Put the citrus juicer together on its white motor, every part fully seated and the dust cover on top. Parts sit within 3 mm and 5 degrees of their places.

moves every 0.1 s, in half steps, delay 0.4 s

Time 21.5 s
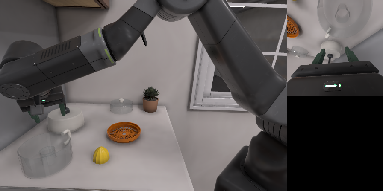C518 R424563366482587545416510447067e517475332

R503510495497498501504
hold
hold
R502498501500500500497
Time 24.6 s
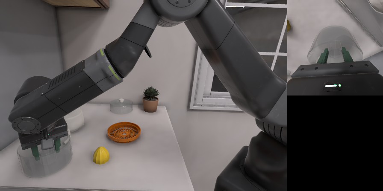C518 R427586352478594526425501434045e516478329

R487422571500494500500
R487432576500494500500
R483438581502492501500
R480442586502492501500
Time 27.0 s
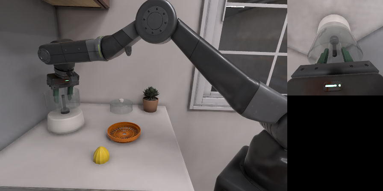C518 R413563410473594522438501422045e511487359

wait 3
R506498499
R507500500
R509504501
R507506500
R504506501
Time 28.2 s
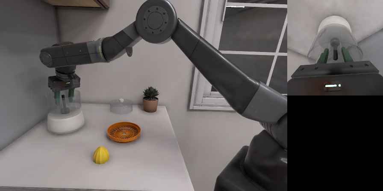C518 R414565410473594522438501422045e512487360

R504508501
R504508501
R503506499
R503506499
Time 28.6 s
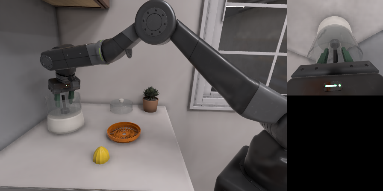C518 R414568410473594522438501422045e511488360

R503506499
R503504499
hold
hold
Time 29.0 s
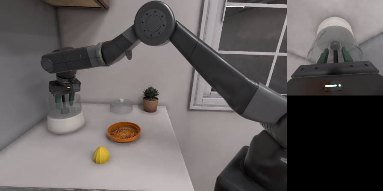C518 R414570410473594522438501422045e511488360

hold
hold
R504504501500500500500
hold
hold
R503496499
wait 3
R503498499500500500523
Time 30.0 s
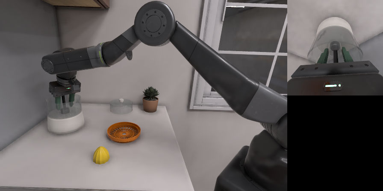C518 R414570410473594522438500422045e511488360

hold
hold
hold
hold
R504480501
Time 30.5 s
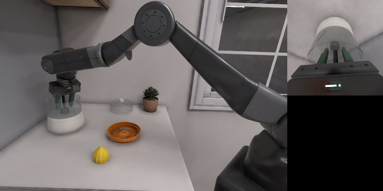C518 R414570410473594522438500422046e511489360

R504454501
R507424497
R512406494498500499492
R536422479496498495500
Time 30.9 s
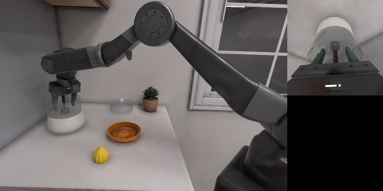C518 R414570410473594522438501422068e511489360

R571458464494498491485
R593494457492496487500
R600522457490496486480
R598536456490496486500
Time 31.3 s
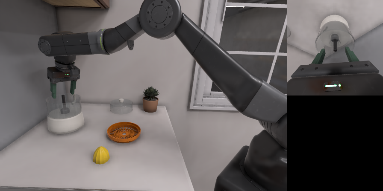C518 R416554409474594521438500422068e514484359

R598536453490496486492
R597534451490498486500
R597534451490498486492
R597536451489496488500
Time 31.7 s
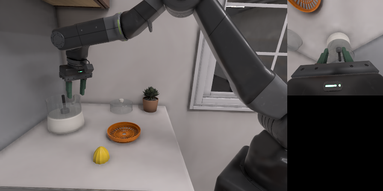C518 R435555399482597515440501420045e525469355

R597540451489496488495
R590544455492496487500
R578550461491496489500
R550552476493498493500
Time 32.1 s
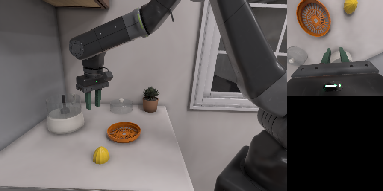C518 R456563389491599508442501418029e534460352

R520546492
R506530499
hold
hold
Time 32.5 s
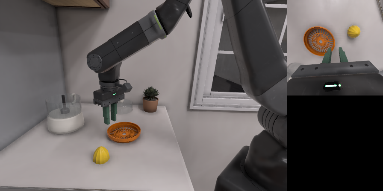C518 R474573380499600501445500417024e540456350

hold
hold
hold
hold
R499514502
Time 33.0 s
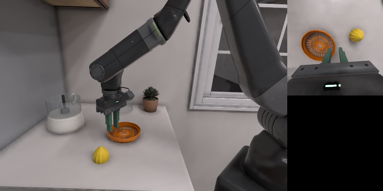C518 R475579379500600500445500417024e537458350

R498532503
R499542502
R501542498
R501532498
R503520499500500500476
hold
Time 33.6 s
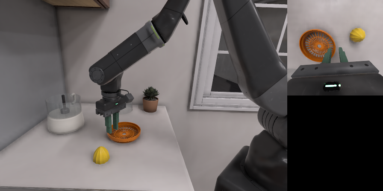C518 R474582380500600500445500417024e535460351

hold
hold
hold
hold
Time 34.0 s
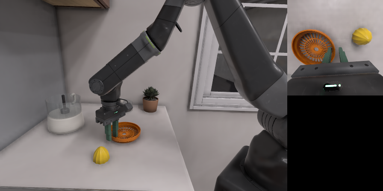C518 R474590380500600500445500417024e531463351

R503494499
R501468498
R500436500500498500500
R495408504502490501500
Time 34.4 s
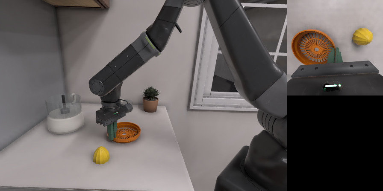C518 R474590380500600500445500417003e531463352

R487396508500482500500
R471394514500470500500
R456402521500458500500
R447416527500446500500
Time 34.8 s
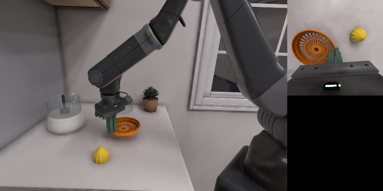C518 R473581380500600500446500416003e534460351

R442432531500438500500
R440452531500436500500
R439466528500436500500
R440476527502436501500
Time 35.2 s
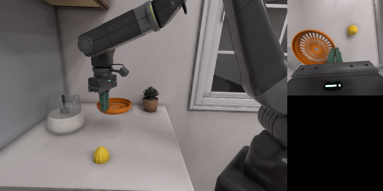C518 R465558383500600500470500405003e541456350

R443482526502436501500
R443484526502434501500
R440486527500434500500
R442492528500436500500
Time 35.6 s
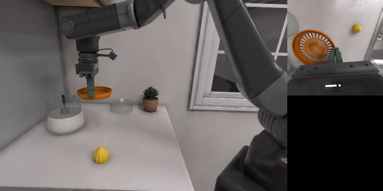C518 R451549390500600500519500402003e533461353

R446502526502442501500
R462512520501456503500
R479520512499474502500
R492516504500488500500
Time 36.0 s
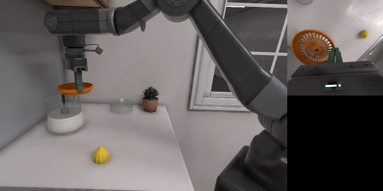C518 R438546396501600500563499423003e523472357

R498508499502496501500
R501502498
hold
hold
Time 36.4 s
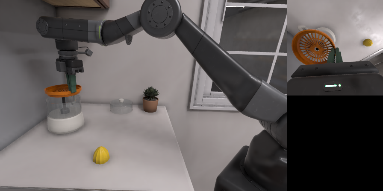C518 R430549400500600500583500444003e514483360

hold
hold
hold
hold
R503500499
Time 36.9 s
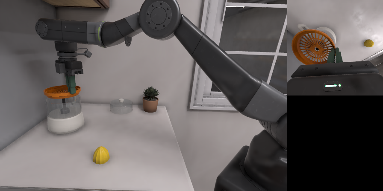C518 R430550400500600500583500444003e514484360

R501502498501500503500
R499506497
R501506498
R501510498
R501510498
R504508498
R504508498
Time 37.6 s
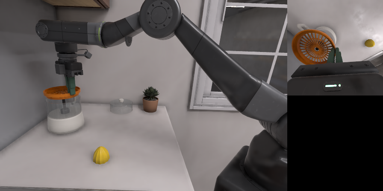C518 R429551399499600500583501444003e514484360

R503508499
R502508501
R502508501
R503508499
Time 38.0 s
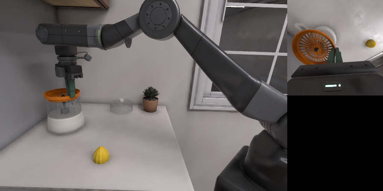C518 R429554399499600500583501444003e514484360

R503508499
R503508499
R503506499
hold
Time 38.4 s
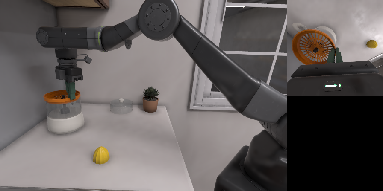C518 R429556399499600500583501444003e513485360

hold
hold
hold
hold
R503498499
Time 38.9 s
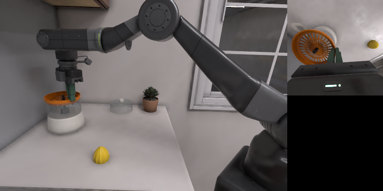C518 R429558399499600501583501444003e513485360

hold
hold
hold
R503498499500500500521
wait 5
R504488501
R507468500
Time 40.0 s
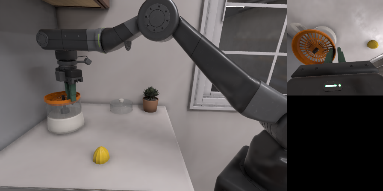C518 R429558399499600500583501444024e513485360

R516456491497496501508
R534464465489488502500
R551486443483480503518
R564510432481476504500
R568526430479476502510
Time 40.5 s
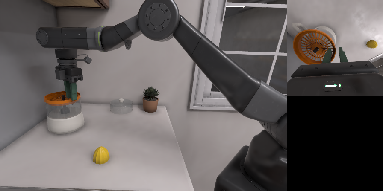C518 R429555399499600500583501444024e513484360

R568534430478476504500
R569534428479476505510
R570532430478476507500
R569532428478476507510
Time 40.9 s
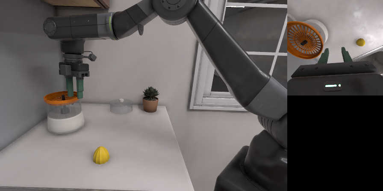C518 R439552388498599490590497456042e522472357

R569534431480476508500
R565540433480478508506
R557548445482480509500
R543554459485486507500
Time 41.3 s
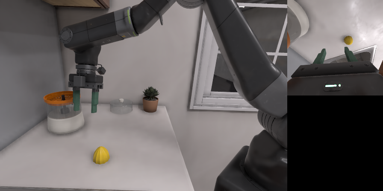C518 R453560373497596473596495474062e532463354

R522548479493494503500
R506534495
R500514500
hold
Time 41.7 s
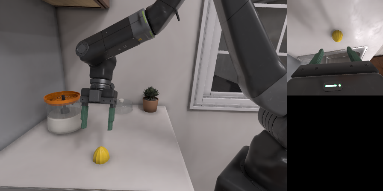C518 R467569359497591459600499491078e536459352

hold
R504498501
hold
hold
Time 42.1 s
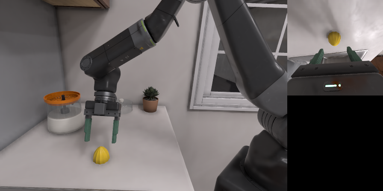C518 R469577356497590456600500493078e533461353

R503498499
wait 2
R504520501
R503542502
R503554499
R504556498
R506546499
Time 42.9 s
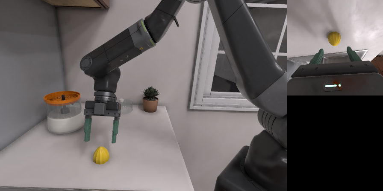C518 R469578356497590456600500493078e533461352

R504528501500500500460
R503512502500500500460
R503502499500500500460
R503498499
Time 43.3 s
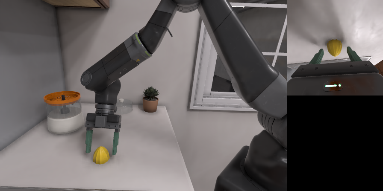C518 R469590356497590456600500493078e528466354

hold
R503498499500500500460
R503498499500500500490
R502498501500500500490
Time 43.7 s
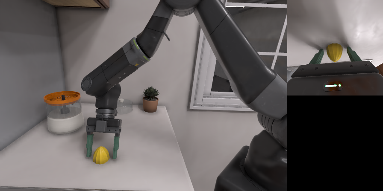C518 R469593356497590456600500493071e525469355

R502494501500500500490
R500470500
R499442502502502501500
R493418510503508499500
R486406517504516498500
R473404528505526496500
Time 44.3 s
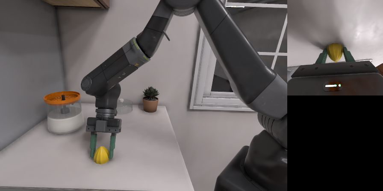C518 R469592356498590456600499493052e526468355

R464408538508536496500
R450420551511546495500
R442434560511554495500
R436448565509558497500
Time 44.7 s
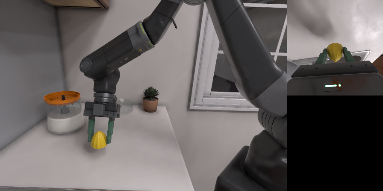C518 R467576358495591458599499487052e534461353

R436458568508562498500
R436468568506564502500
R433476568505562503500
R432480567504562505500
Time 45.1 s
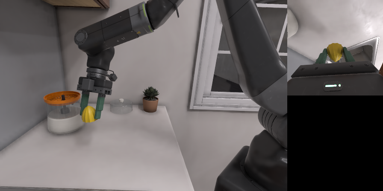C518 R456559369487594468589497455052e538458353

R430482566502564508500
R430484566500562510500
R433486565499560512500
R434494564498558513500
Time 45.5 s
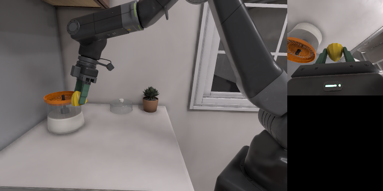C518 R441552384475595482559500419052e534462356

R440502558497554515500
R456512543499540512500
R477518526500522507500
R492514512499510504500
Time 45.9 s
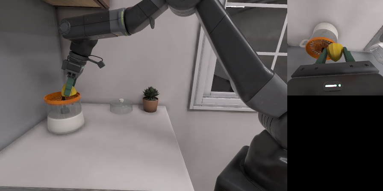C518 R425549398464593496515502401052e527469360

R498508506
hold
hold
hold
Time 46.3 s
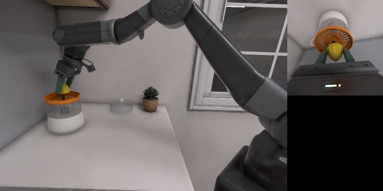C518 R415551408458590507485501401052e520476362

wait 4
R503500499
R502502501500502500500
R502504501
R500504500
R501506498
